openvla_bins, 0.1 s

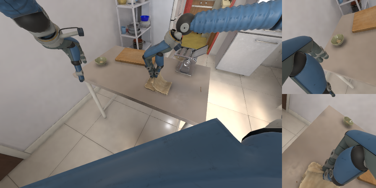R 81 -134 695, 8 69 72, -89 -27 36, 0, tips 27 58 199, 38 79 199, 7 78 199, -22 81 194. L -347 -151 612, 0 67 74, 32 71 -63, 154, tips 26 17 196, 37 -167 198, 7 -168 200, -22 -169 194. Camera 523, 0 -67 -75

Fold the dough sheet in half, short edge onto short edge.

126 130 132 129 125 130 0 128 128 128 128 128 128 128 128 128 128 128 128 128 128 128 128 128 128 255 128 128 128 128 128 128 128 128 128 128 128 128
